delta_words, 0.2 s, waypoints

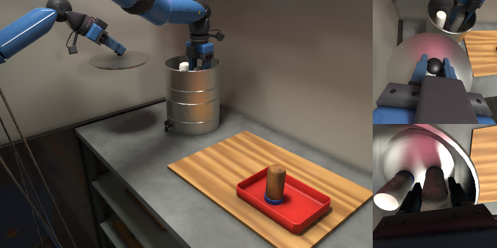R 38 406 1176, 0 100 -1, 66 0 -75, 56. L -236 291 1153, 70 64 32, 41 0 -91, 33. Base. Camera 614, -1 45 89, 100 2 0

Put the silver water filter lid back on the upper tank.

R up 1 close 40 L up 1 tipaway 0 close 32 B500500500
